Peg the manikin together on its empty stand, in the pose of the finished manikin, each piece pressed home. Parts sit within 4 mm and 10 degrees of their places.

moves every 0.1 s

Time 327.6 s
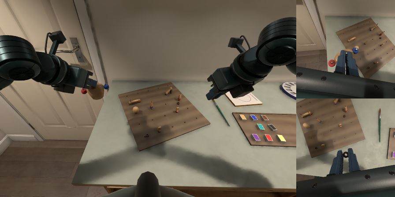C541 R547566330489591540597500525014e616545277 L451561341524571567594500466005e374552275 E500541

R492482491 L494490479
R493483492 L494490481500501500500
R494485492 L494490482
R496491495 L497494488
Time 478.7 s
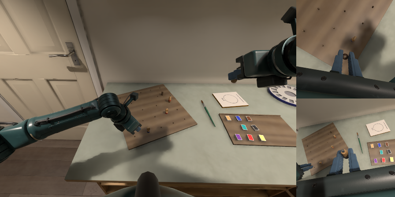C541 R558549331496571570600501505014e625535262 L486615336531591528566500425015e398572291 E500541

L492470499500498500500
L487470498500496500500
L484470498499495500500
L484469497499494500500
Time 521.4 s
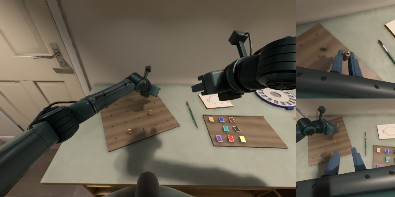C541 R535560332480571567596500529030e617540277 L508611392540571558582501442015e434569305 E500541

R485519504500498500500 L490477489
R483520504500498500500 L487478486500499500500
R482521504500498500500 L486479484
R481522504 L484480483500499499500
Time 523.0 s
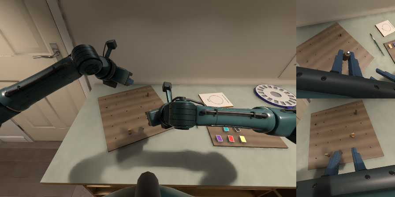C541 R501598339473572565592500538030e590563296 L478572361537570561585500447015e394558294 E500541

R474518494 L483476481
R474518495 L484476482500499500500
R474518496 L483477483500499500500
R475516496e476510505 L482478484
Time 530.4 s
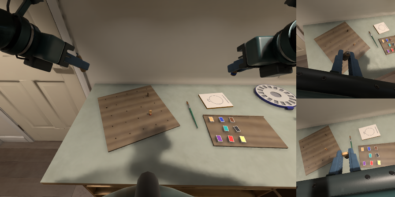C541 R555542331493571570600501508016e622537268 L452542335534571562588500452015e374543276 E500541

hold
B500499500
B500497500
L500500500 B500495500
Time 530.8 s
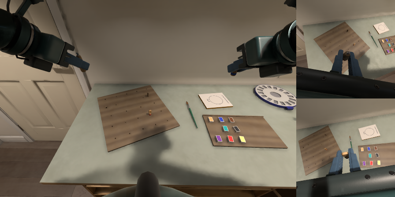C541 R555542331494571570600501508016e622537268 L452542335534571562588500452015e373543276 E500541

B500493499
B499491499
B499489499
B499487499
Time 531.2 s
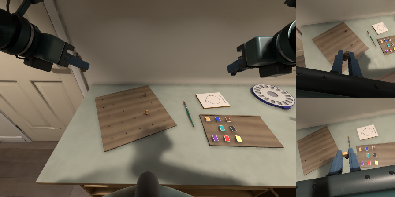C541 R555542331493571570600501509016e621537269 L452541335534571562588500452015e373543276 E500541

B500485499
B500483499
B499482499
B499480499
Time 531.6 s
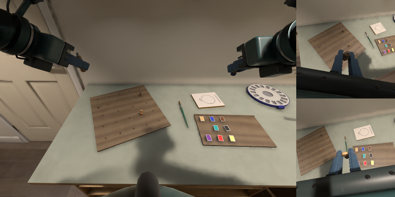C541 R555543331493571570600501509016e621537269 L452542335534571562588500452015e372543276 E500541

B499478498
B499476498
B499475498
B499473498
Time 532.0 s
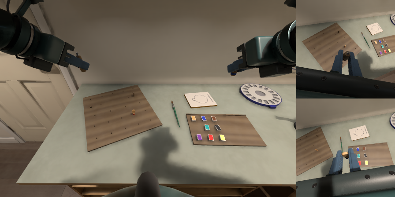C541 R555543331493571570600501509016e620537269 L452541335534571562588500452015e372543276 E500541

B498471498
B498470498
B498468498
B499467498
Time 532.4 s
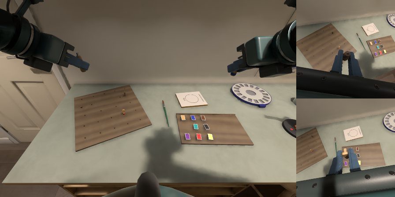C541 R555542331493571570600501509016e622537269 L452541335534571562588500452015e374543276 E500541

B499466498
B499465498
B498464497
B498462497
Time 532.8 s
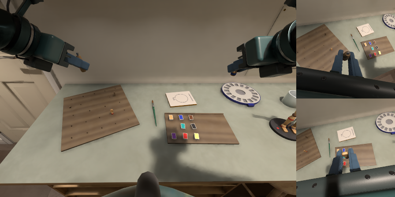C541 R555543331493571570600501508016e620537269 L452542335534571562588500452015e372543276 E500541

B498461497
B498461498
B498461497
B498460497
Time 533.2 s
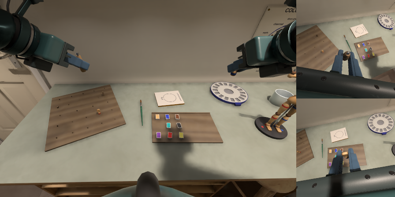C541 R555543331493571570600501509016e622537268 L452542335534571562588500452015e374543276 E500541

B498459497
B498458497
B498458497
B498458497
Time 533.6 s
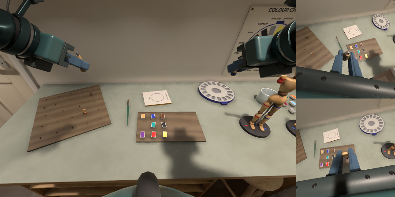C541 R555543331493571570600501509016e619537269 L452541335534571562588500452015e371543276 E500541

B498458497
B498458497
B498458497
B498458497
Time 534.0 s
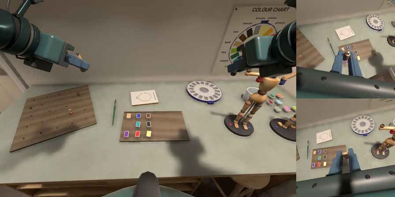C541 R555543331493571570600501509016e622537268 L452541335534571562588500452015e373543276 E500541

B498458497
B498458497
B498459497
B498460498
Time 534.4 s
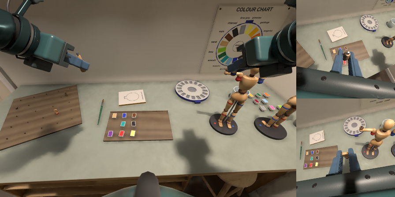C541 R555543331493571570600501509016e619537269 L452541335534571562588500452015e371543276 E500541

B498460498
B499461497
B499462497
B498463497
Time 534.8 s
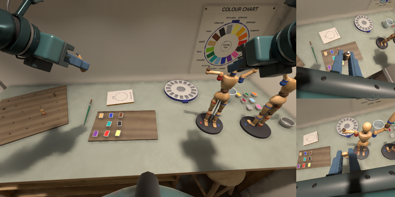C541 R555543331493571570600501509016e620537269 L452542335534571562588500453015e371543276 E500541

B498463498
B498465498
B498466498
B498467497
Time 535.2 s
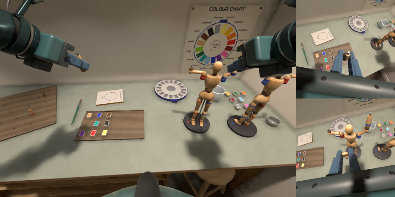C541 R555543331493571570600501509016e620537269 L452542335534571562588500453015e372543276 E500541

B499468497
B499470498
B499472498
B499473498
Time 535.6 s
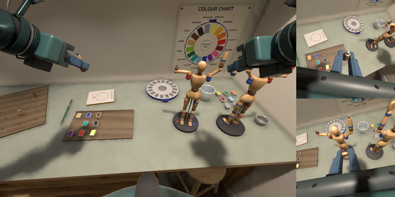C541 R555543331493571570600501509016e620537269 L452542335534571562588500453015e372543276 E500541

B499475498
B499477499
B499478499
B499480499
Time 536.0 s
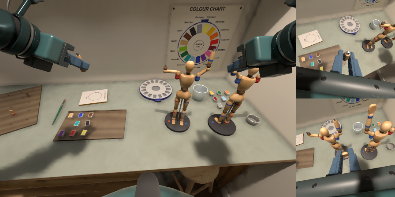C541 R555543331493571570600501509016e621537269 L452542335534571562588500452015e372543276 E500541

B499481498
B499483499
B499485499
B499488499
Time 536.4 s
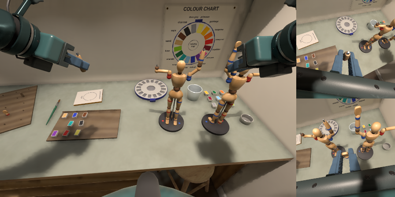C541 R555543331493571570600501509016e621537269 L452541335534571562588500453015e373543276 E500541

B500490499
B500491499
B500493500
B500495500
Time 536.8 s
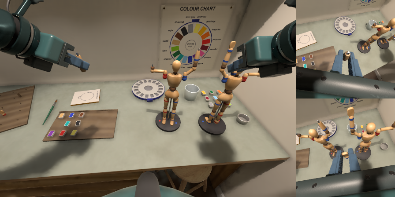C541 R555543331493571570600501509016e621537268 L452541335534571562588500452015e373543276 E500541

hold
hold
hold
hold
hold
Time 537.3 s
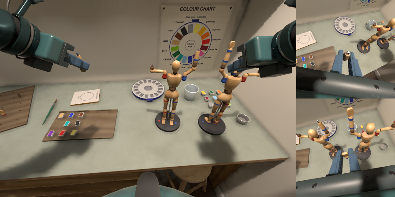C541 R555543331493571570600501508016e622537268 L452541335534571562588500452015e374543276 E500541

L506501504500501500500
L511501507500502500500
L514501509500503500500
L515501508500503500500
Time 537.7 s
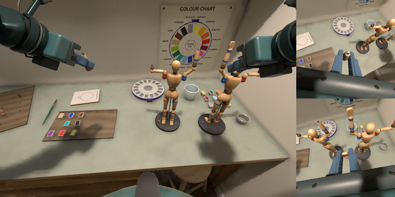C541 R555543331493571570600501508016e622537268 L456542337535571561587500450015e376543280 E500541

L516501508500503500500
L517501509500503500500
L519501510501504500500
L520502511501504500500
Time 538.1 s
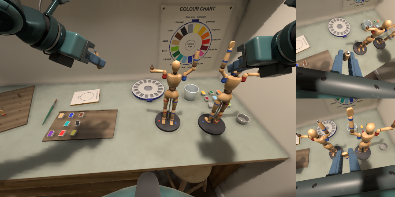C541 R555543331493571570600501508016e622537268 L463542341538571560584500446015e381544286 E500541

L521503511500504500500
L522502511500504500500
L524502511500504500500
L524502512500505500500
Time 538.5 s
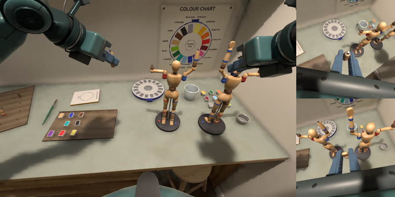C541 R555543331493571570600501508016e622537268 L471543345541571557581500442015e388545293 E500541

L524502512500505500500
L524502512500505500500
L524502512501505500500
L523503512501505500500
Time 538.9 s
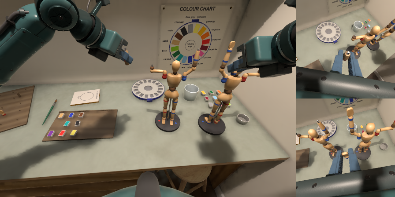C541 R555543331493571570600501508016e622537268 L483544350546571554576500435015e396545299 E500541

L522504512500504500500
L522503512500504500500
L521502512500504500500
L519503512500503500500
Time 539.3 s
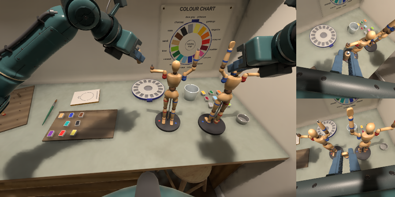C541 R555543331493571570600501508016e622537268 L492546355549571551572500430015e404545303 E500541

L516504511500502500500
L515505511500502500500
L514506511
L512507511
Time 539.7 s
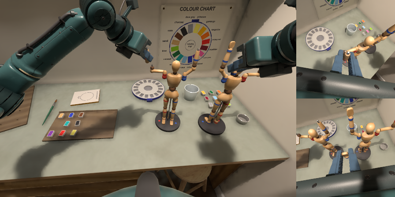C541 R555543331493571570600501508016e622537268 L499548360550571549570500428015e411545306 E500541

L511507510
L510506509
L506504506
hold
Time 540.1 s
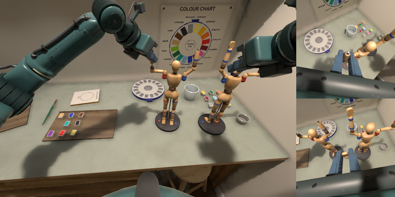C541 R555543331493571570600501508016e622537268 L503550364550571549570500428015e414546307 E500541

hold
L500500500
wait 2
L500501500
hold
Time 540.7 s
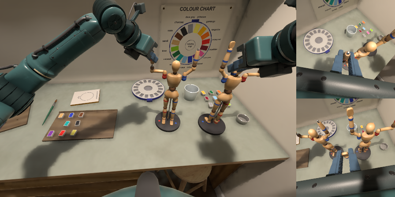C541 R555543331493571570600501509016e622537268 L503551364550571549570500429015e415546307 E500541

hold
L499501500
hold
L500500500
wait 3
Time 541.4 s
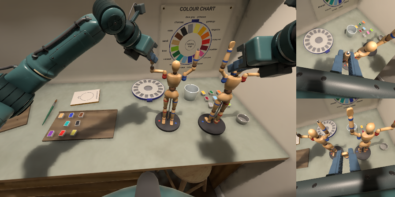C541 R555543331493571570600501509016e622537268 L503551364550571549570500429015e414546307 E500541

hold
L500501499
L500502500
L499503500
L499503501
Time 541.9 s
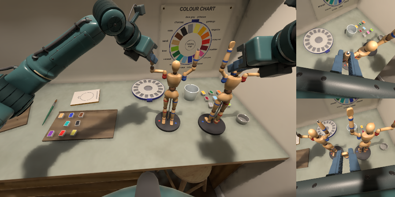C541 R555543331493571570600501509016e622537268 L503552364550571549570500429015e414547307 E500541

L499503500
L500503500
L500503500e497499499
L500503500
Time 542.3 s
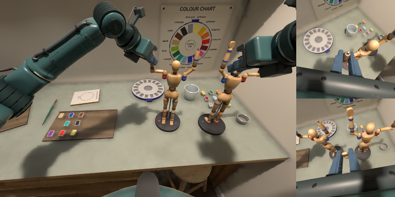C541 R555543331493571570600501509016e622537268 L502553364550571549570500429015e414547306 E500541

L500503500
L501503501
L501503501
L500504500
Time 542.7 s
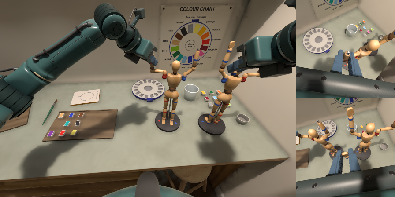C541 R555543331493571570600501509016e622537269 L503554364550571549570500429015e414547307 E500541

L500505500
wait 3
L501503501
L501502501
L501500501
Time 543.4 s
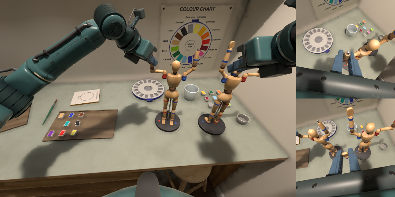C541 R555543331493571570600501508016e622537269 L503554364550571549570500429015e413548306 E500541

L501499501
L501498501
hold
hold
L500498500
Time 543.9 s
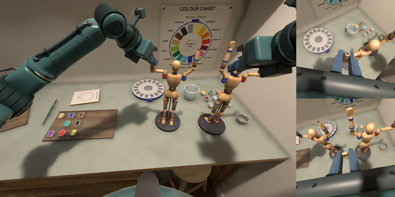C541 R555543331493571570600501508016e622537268 L503553364550572549570501428015e414547307 E500541

hold
hold
L500499499
L500501499500500499516
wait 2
